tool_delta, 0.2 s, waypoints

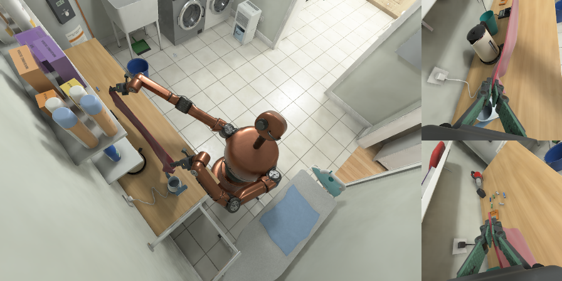R -585 1289 952, -77 58 27, 62 57 54, 3. L -99 1292 396, -66 74 10, 65 50 56, 3. Camera 2450, 10 91 41, 99 -11 0

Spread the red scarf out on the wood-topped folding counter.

R500500500500500500497 L500500500500500500497
